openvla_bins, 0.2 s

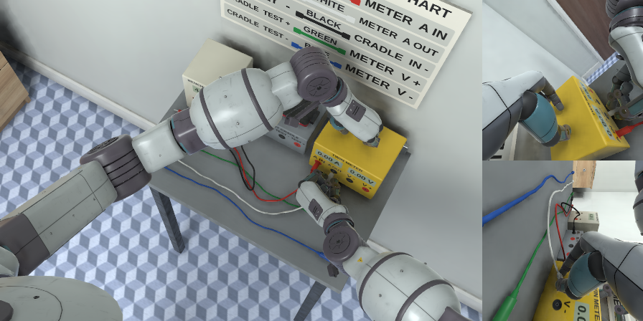R 211 47 1348, 43 -44 79, -84 -51 18, 0, tips 22 45 152, 25 71 154, 8 55 79. L 264 -60 1287, 14 19 97, -87 -44 21, 19, tips 21 -32 152, 22 -88 154, 9 -54 91. Base. Camera 1290, 0 -42 -91

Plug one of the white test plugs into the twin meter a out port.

129 127 129 128 128 128 0 128 128 128 128 128 128 128 128 128 128 128 128 128 128 128 52 128 128 128 128 128 128 128 128 128 128 128 128
